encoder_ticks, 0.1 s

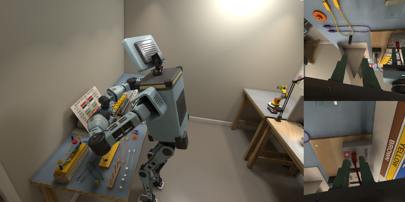R joints 92 -2 -99 66 68 -89 142, 499 10 84, 10 -26 -96, 94 35 0, 21. L joints 64 62 -67 124 102 -53 -56, 342 131 176, -10 -74 -67, 98 -18 5, 30. Torso joints 475. Base. Camera -261 1066 995, 27 -83 -49, -93 -35 8
3092,2020,920,2804,2825,1034,3666,21,2782,2750,1286,3456,3205,1447,1409,30,475,0,0,2048

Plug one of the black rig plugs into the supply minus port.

3121,2018,949,2834,2843,990,3679,21,2781,2750,1285,3455,3205,1447,1409,30,475,0,0,2048
